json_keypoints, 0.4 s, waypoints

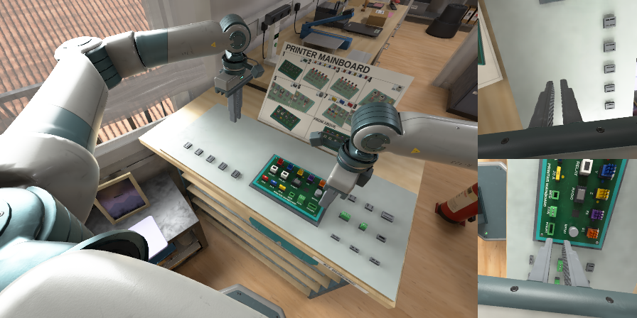R 472 -56 915, 0 0 -100, 99 -17 0, 19. L 624 298 959, 0 0 -100, -99 17 0, 13. Base. Camera 125 36 1423, 56 28 -78, 45 -90 0
{"right": {"points": [472.1, -55.6, 1035.4, 452.7, -52.6, 915.4, 491.1, -59.1, 915.3]}, "left": {"points": [624.7, 297.9, 1079.1, 608.3, 301.0, 959.1, 640.5, 295.5, 959.0]}, "base": [0.0, 0.0, 0.000]}

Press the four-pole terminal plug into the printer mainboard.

{"right": {"points": [478.9, -122.3, 1017.9, 459.2, -119.9, 898.0, 497.6, -126.2, 897.9]}, "left": {"points": [624.4, 296.9, 1079.4, 608.1, 300.3, 959.5, 640.3, 294.8, 959.4]}, "base": [0.0, -0.1, 0.000]}
